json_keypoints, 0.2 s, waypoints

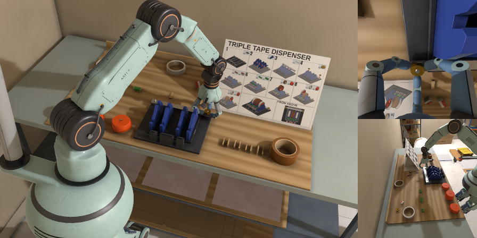R 459 -276 41, 0 0 -100, 51 86 0, 32, tips 0 -25 133, 21 12 133, -21 12 133. Base. Camera -612 -478 1035, 69 21 -69, 32 -95 3
{"arm": {"points": [458.7, -275.8, 161.3, 445.4, -298.4, 41.3, 472.3, -253.4, 41.3], "thumb": [0.0, -24.6, 132.8], "index": [20.9, 12.4, 132.8], "middle": [-20.6, 12.0, 132.6]}, "base": [0.0, 0.0, 0.000]}

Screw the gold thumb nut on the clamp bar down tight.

{"arm": {"points": [458.7, -275.9, 161.3, 448.0, -294.0, 41.4, 469.6, -258.2, 41.3], "thumb": [0.0, -18.7, 132.8], "index": [16.9, 9.4, 132.8], "middle": [-16.6, 9.0, 132.6]}, "base": [0.0, -0.1, 0.000]}
